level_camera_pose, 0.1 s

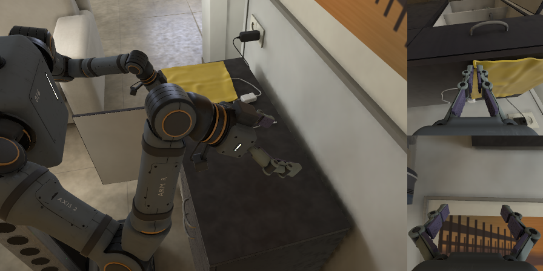R 138 406 357, 83 53 18, -22 0 98, 106. L -146 776 917, 40 91 14, -20 -7 98, 7. Camera 1671, -1 73 69, 100 1 0
R534602339583553518478500598106 L463694479540591514480493598007

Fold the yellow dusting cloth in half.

L463694481540591514480493598005
